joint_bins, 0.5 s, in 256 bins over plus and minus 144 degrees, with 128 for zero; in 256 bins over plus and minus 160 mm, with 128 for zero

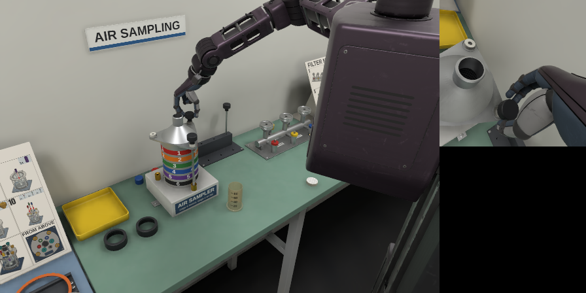R joints 97 53 -125 92 71 -41 48, 540 -267 1029, -18 -1 -98, 98 5 -18, 33, tips 12 16 104, 20 62 106, 6 62 106, -8 34 55, -18 33 48. Torso joints 826. Base. Camera 47 478 1487, 39 -75 -54, -88 -47 1

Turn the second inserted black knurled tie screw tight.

115 128 148 115 158 117 56 85 128 131 129 128 123 128 128 123 128 128 128 128 127 128 129 127 128 128 128
